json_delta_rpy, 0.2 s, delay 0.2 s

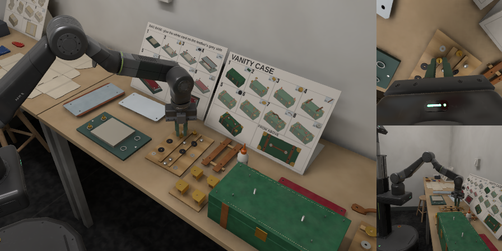R 732 -125 33, 0 0 -100, 91 -42 0, 16. Base. Camera 312 -955 834, 37 68 -64, 88 -48 0

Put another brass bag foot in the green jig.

{"arm": {"position": {"x": -0.1, "y": 0.0, "z": -0.1}, "grip": 0.00}}
